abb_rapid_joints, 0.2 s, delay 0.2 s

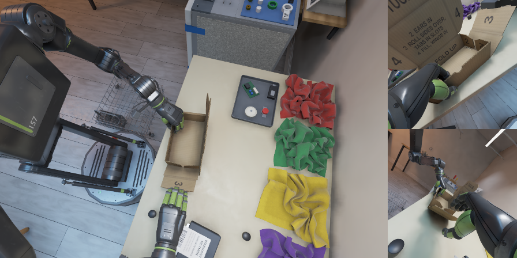R joints 38 45 -36 73 123 -78 -84, 480 -201 913, 1 54 -84, 4 84 54, 64, tips 15 8 124, 21 86 126, 4 86 125, -12 87 122, -28 89 109. L joints 11 24 -30 116 21 -70 26, 430 88 818, 0 -18 -98, -95 29 -5, 0, tips 15 -43 124, 20 -56 125, 5 -53 125, -12 -49 121, -28 -51 109. Torso joints 444. Base. Camera 565 -213 1615, -6 37 -93, 99 12 -1
T_ROB_R: MoveAbsJ [38.5,44.8,-35.8,73.1,123.4,-78.1,-83.9], vmax, fine, tool0;
T_ROB_R: g_MoveTo 63.6;
T_ROB_R: Set_thumb [15.1,7.6,124.4];
T_ROB_R: Set_index [20.9,86.0,125.5];
T_ROB_R: Set_middle [3.6,86.4,125.4];
T_ROB_R: Set_ring [-12.0,86.9,122.0];
T_ROB_R: Set_little [-27.6,89.1,109.2];
T_ROB_L: MoveAbsJ [10.7,24.3,-30.5,115.7,21.1,-69.7,25.5], vmax, fine, tool0;
T_ROB_L: g_MoveTo 0.0;
T_ROB_L: Set_thumb [15.5,-42.8,123.9];
T_ROB_L: Set_index [20.1,-55.7,125.3];
T_ROB_L: Set_middle [4.5,-52.6,124.5];
T_ROB_L: Set_ring [-12.4,-48.7,120.6];
T_ROB_L: Set_little [-28.4,-50.7,109.1];
Set_torso [443.5];
Set_base [0.0,0.0,0.0];

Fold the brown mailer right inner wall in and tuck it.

T_ROB_R: MoveAbsJ [36.1,43.7,-35.2,70.3,123.6,-78.8,-88.0], vmax, fine, tool0;
T_ROB_R: g_MoveTo 53.9;
T_ROB_R: Set_thumb [15.1,12.6,124.4];
T_ROB_R: Set_index [20.9,82.0,125.5];
T_ROB_R: Set_middle [3.6,81.4,125.4];
T_ROB_R: Set_ring [-12.1,82.9,122.1];
T_ROB_R: Set_little [-27.6,85.1,109.2];
T_ROB_L: MoveAbsJ [10.3,24.4,-30.4,115.0,21.5,-69.3,25.4], vmax, fine, tool0;
T_ROB_L: Set_thumb [12.6,-77.8,103.0];
T_ROB_L: Set_index [19.3,-28.8,111.3];
T_ROB_L: Set_middle [4.9,-49.8,124.4];
T_ROB_L: Set_ring [-11.8,-47.1,119.4];
T_ROB_L: Set_little [-30.2,-50.5,109.0];
Set_base [-0.1,-0.1,0.0];
